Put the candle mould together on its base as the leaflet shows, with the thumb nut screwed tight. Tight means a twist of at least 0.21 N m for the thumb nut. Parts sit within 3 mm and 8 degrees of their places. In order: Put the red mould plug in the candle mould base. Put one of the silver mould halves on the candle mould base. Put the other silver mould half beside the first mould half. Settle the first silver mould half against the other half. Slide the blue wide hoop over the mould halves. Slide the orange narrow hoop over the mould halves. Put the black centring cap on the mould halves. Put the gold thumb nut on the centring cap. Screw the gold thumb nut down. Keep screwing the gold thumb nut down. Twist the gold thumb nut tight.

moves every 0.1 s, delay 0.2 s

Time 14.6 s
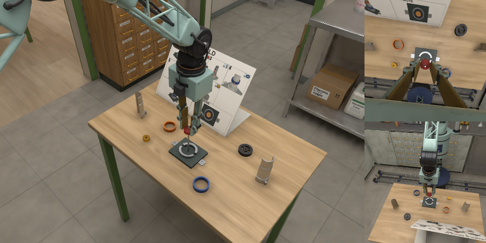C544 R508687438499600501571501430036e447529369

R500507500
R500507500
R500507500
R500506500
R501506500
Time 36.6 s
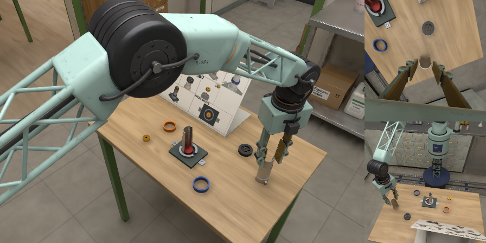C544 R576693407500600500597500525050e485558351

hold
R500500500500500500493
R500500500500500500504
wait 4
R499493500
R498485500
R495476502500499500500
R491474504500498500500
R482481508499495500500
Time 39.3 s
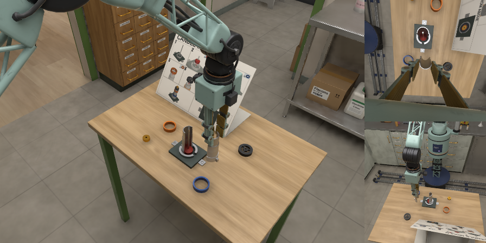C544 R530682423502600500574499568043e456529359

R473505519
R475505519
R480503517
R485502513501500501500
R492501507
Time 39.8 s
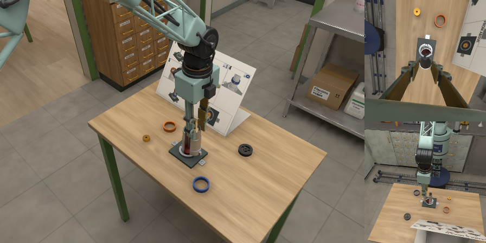C544 R514684433502600498569500572043e448527365

hold
R501499500
hold
hold
hold
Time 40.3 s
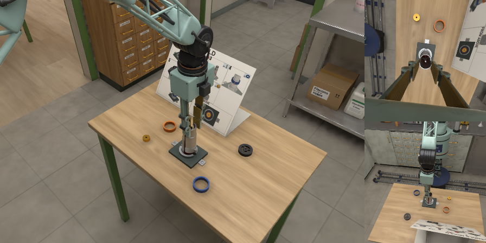C544 R511684435501600499569500572043e446527367

hold
R499500501
R498501501
R498501501
R498501501
R498501501
R498502501
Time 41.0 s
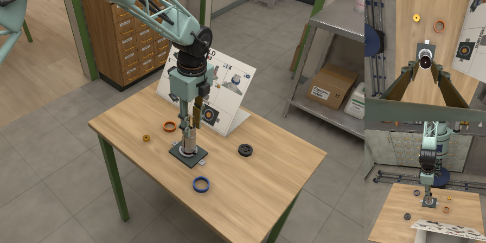C544 R511685436501600499570500572043e446527367

R499502501
R500502501
R500502500
R500501500501499500500
hold
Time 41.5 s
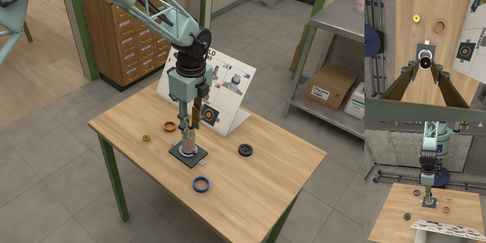C544 R510686436501600499570500572043e446528368

R500500500500500500500
hold
hold
hold
R500501500
R500502499
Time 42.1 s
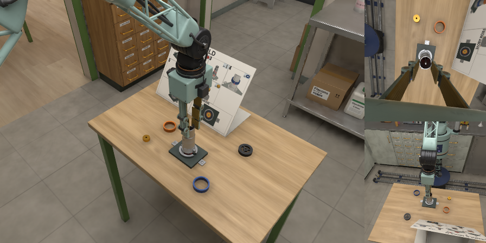C544 R510686436501600500569499572043e446528367

R500503499
R499505500
R499506500
R500500500500500500500
hold
hold
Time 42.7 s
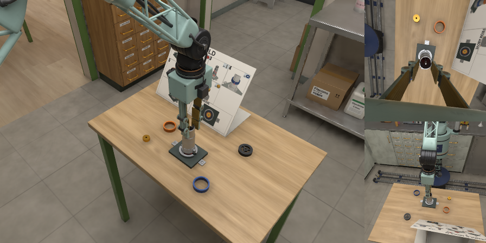C544 R510686436501600500569499572043e446528367

hold
hold
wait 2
R500499499500500501500
hold
R501499498501500502500
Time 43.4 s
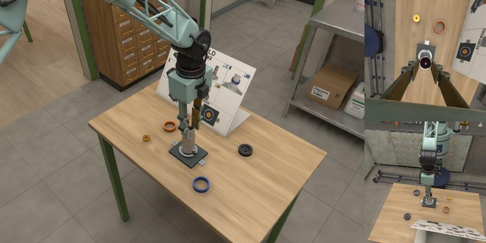C544 R510686436501600500569499572043e446527367

R502499498501500502500
R503499498502500503500
R503499498
R503500498502500502500
R502500499502500502500
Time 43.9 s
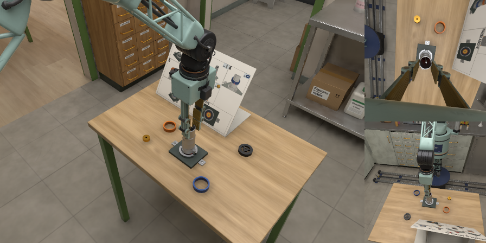C544 R511686435498600502569500572043e448528366

R502500499
R501499499501500501500
hold
hold
hold
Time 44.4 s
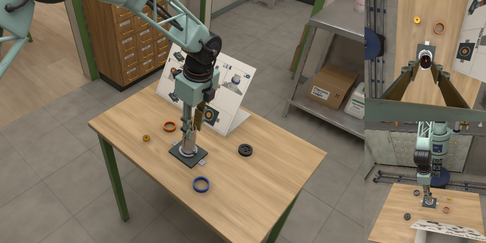C544 R512686435495600504569500572043e450528364

R500500500
R500501500
hold
R500502500
R500502500
R500503500
R500503500
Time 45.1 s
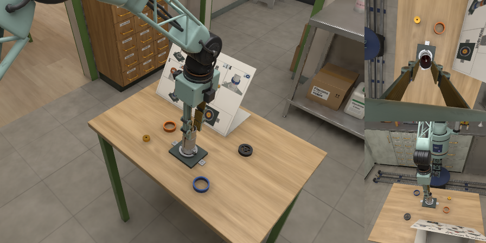C544 R512686434495600504569500572043e450528364

R500503500
R500503500
R500503500
R500503500
R500503500
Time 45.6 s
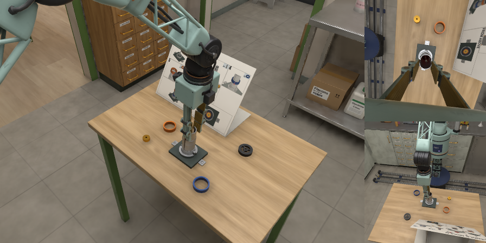C544 R512688434495600505569500572043e451529365

R500502500
R500502500
R500502500
hold
hold
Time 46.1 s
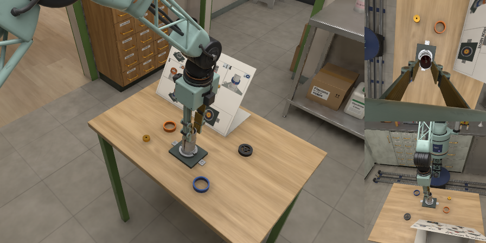C544 R512690435495600504569500572043e451530365

R500501500500500500531
hold
hold
R500500500
hold
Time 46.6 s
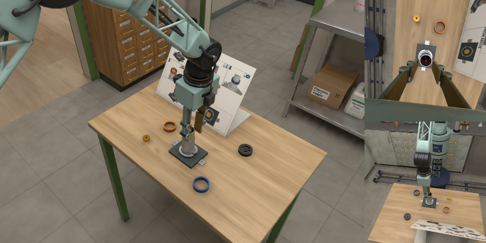C544 R512690435495600505569500572052e451530365

hold
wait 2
R504500496
R510499490499500500500
R516499484498501499500
R519500480498501499500
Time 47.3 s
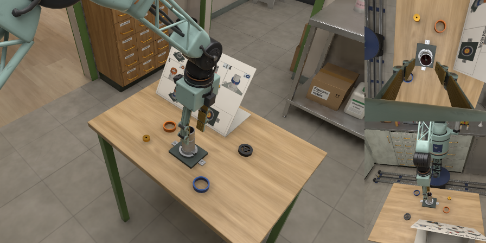C544 R513690433495600504569500572074e452530365

R516503476498500499500
R511507473498500499505
R504510472498500498500
R502511471
R502510469499500498497
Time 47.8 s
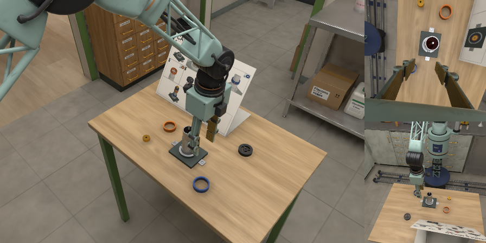C544 R521692421496600501570501572076e456530360

R501510469
R499513472
R498517476498500500500
R497523480
R496525485
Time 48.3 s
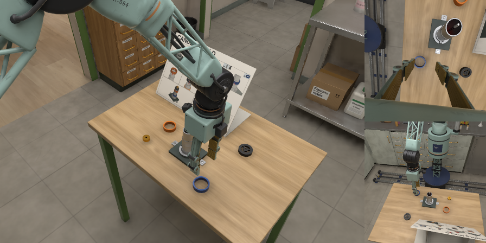C544 R521698406499600501570500572076e459527354

R496523491
R499517497499500499505
R500509500
hold
hold
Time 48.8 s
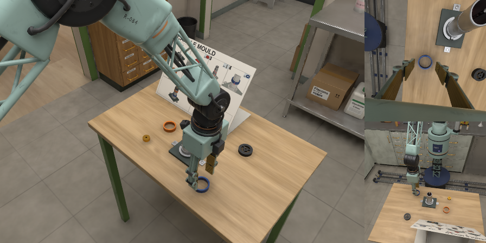C544 R520709400499600499569501572076e463532355

R499499500500501500497
hold
R500500500
hold
hold
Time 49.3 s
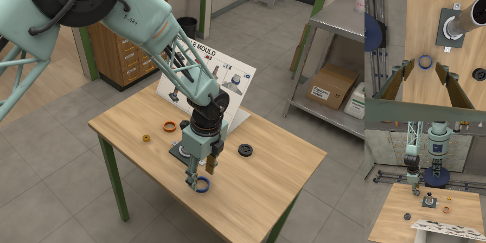C544 R520710400499600499570501571078e463532355

hold
R500504500
R501508500500500500496
R501514499
R500517498500500500494
R500516499
R500511500
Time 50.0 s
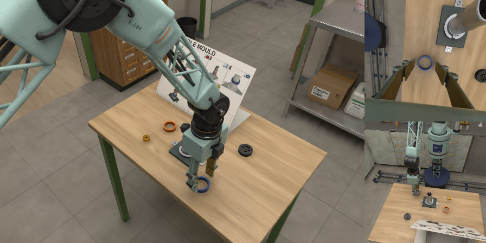C544 R520714400499600499570502571072e464534356

R500504500
R500501500
hold
hold
R500500500500500500481
hold
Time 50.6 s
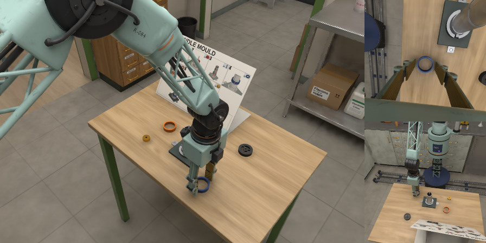C544 R520718400499600499570501571072e466537357

hold
hold
hold
R500500500500500500493
R500500500500500500504
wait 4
R499493501
R499484502
R498472505
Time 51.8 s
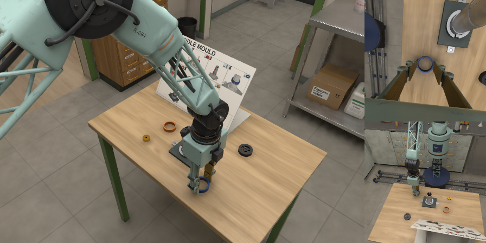C544 R520718400499600499570502571058e466537357

R497465507
R496463508
R497464509
R497468514
R497469520
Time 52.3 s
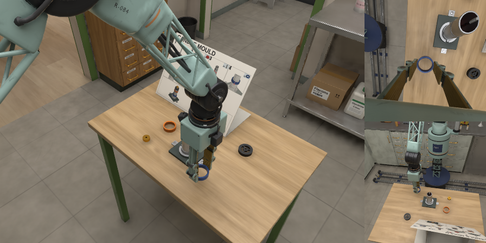C544 R518703403500600500570501571058e459528354

R496471523
R495472524
R494472523
R495473523
R493478525
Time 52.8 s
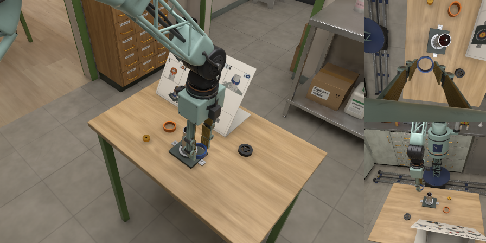C544 R516685414499600499570501571058e452522355

R491485529
R490493532
R489498534
R490505531
R492512524
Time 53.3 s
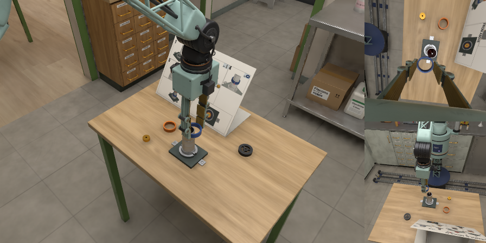C544 R512676429499600498570502571058e446521360

R495517513
R498517504
R500511500
hold
R500499499
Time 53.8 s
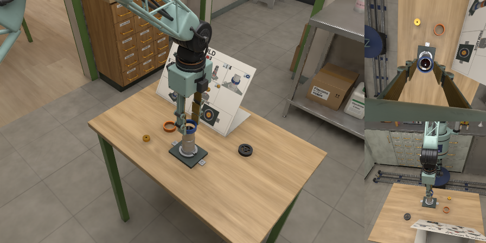C544 R508682437499600498570502571058e445527368

hold
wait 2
R500501501
R500502501
R500504501
R500505500
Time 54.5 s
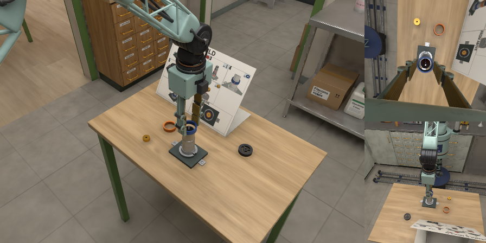C544 R509683437499600499570501571058e446527368

R500506500
R501505500
R501505500
R500505500
R500506500
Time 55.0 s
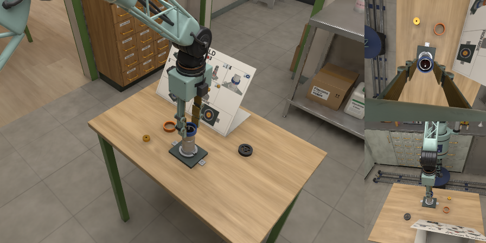C544 R509686437499600499570502571058e447529369

R499506500
R499506500
R499505500
R500505500
R500506500
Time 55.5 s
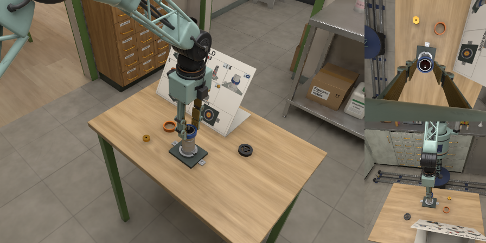C544 R509689437499600499570502571058e447531369

R500506500
R500506500
R500506500
R500506500
R500505500
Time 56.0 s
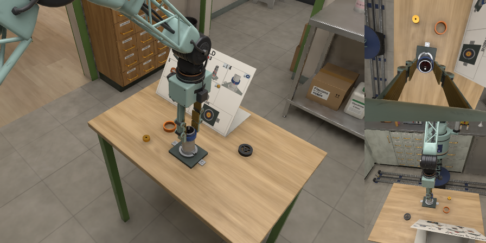C544 R509692437499600499570502571058e448532370

R500505500
R500506500
R500507500
R500506500
R500506500
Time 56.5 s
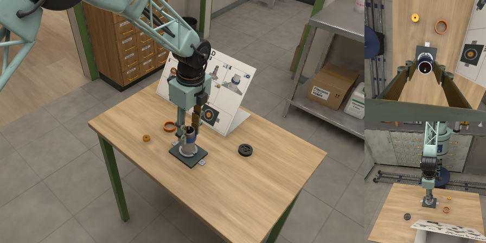C544 R509695438499600499570502571058e449534371

R500506500
R500506500
R500505500
R500505500
R500506500
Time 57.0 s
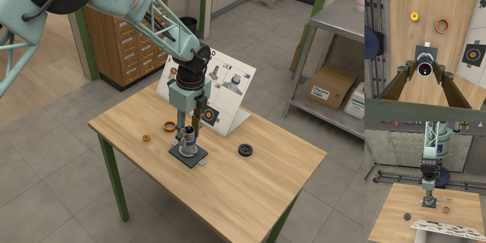C544 R509699438499600499570502571058e450536372

R500506500
R500506500
R500505500
R500506500
R500506500
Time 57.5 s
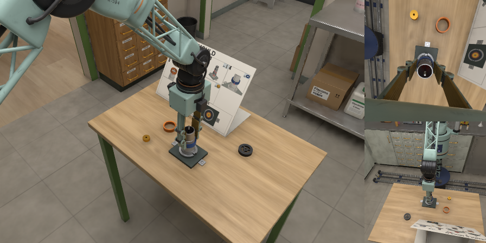C544 R509702438499600499570502571058e451538373

R500506500
R500505499
R500505500
R500506500
R500506500
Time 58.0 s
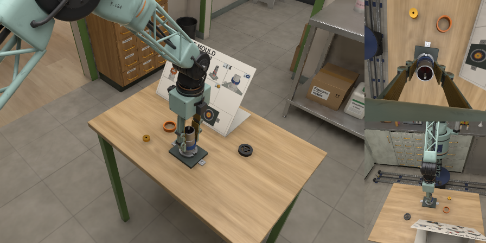C544 R509705437499600499570502571058e451539374

R500505500
R501505500
R501506500
R500505500
R500503501
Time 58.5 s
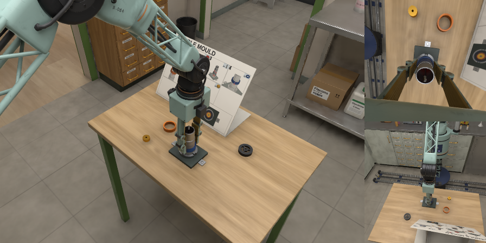C544 R509708437499600499570502571058e452541375

R500500500
hold
hold
hold
hold
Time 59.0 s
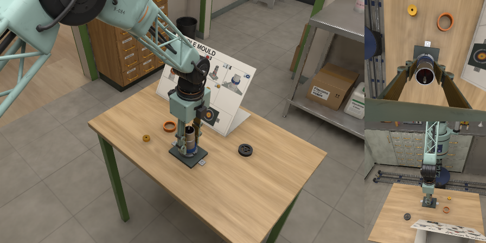C544 R509709437499600499570501571058e452542375

hold
R500500500500500500519
hold
hold
hold
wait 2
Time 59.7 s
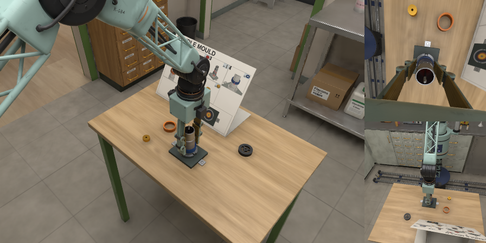C544 R509709437499600499570501571064e452542375

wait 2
R495499506
R490498511501499500500
R483497516
R479496519
R479496524
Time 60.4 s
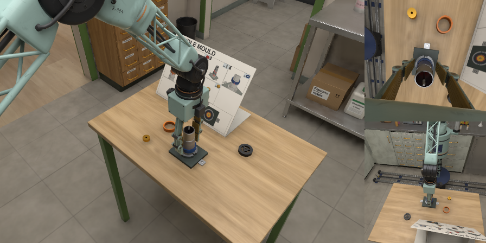C544 R507708440499600500570501572077e451542376

R482497527
R486499529
R487500531500500501503
R488500531
R488500530501500500500
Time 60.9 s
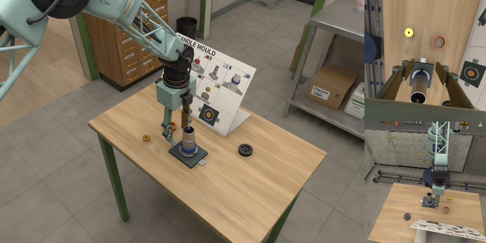C544 R498707451499600500569501572077e444543383

R488502530501500500496
R490506529501500500493
R493510524
R495508516
R498504507
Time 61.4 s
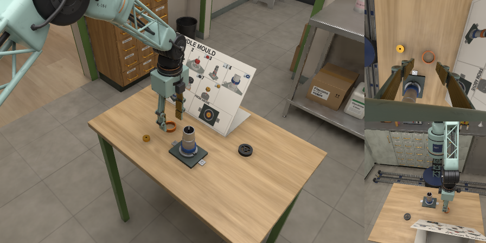C544 R491708469498600499570502572081e439551392

hold
R500499500
hold
hold
hold
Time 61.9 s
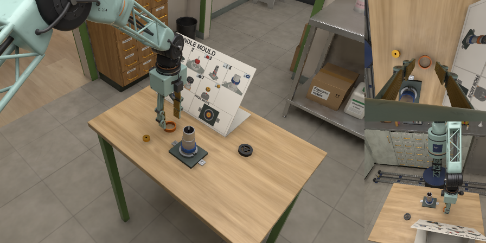C544 R490710473499600499569501572074e439554394

R500504500501500500503
R500509499500500500496
R499514499500500500500
R499516500500500500494
R499515499500500500504
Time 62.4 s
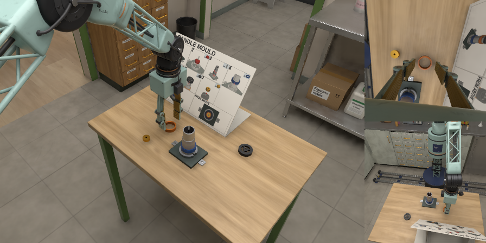C544 R489712473499600500569501572074e439555394

R500512499
R500506499
hold
hold
hold
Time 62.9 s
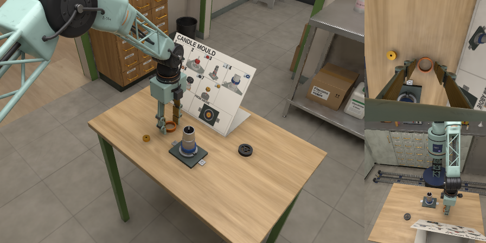C544 R489718472498600500569501572068e440559396

hold
R500500500500500500482
hold
hold
hold
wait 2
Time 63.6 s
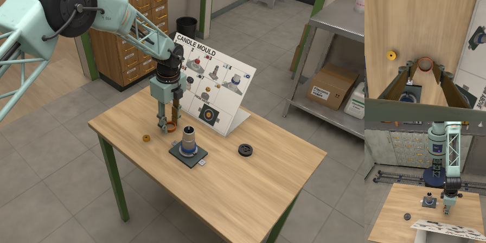C544 R489718472498600500569501572054e440558396

R500500500500500500494
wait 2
R501492499
R502483497
R502472495
R503468494
R504464493
R505464492
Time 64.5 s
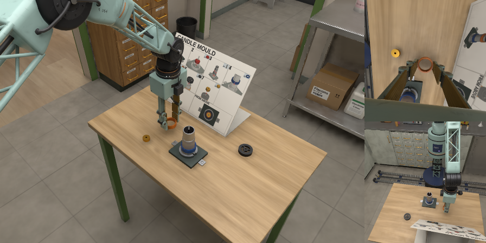C544 R490710471499600501570500572054e439553393

R508467487
R511471481
R512472478
R513472478
R512471478
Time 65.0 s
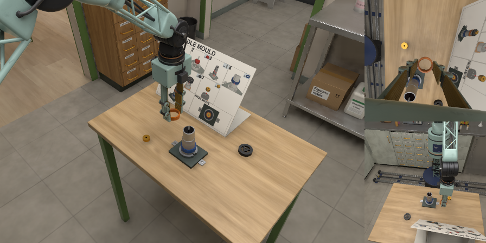C544 R494692464499600501569500572054e438541385

R512472478
R513476476
R516483473
R517491470
R517498469
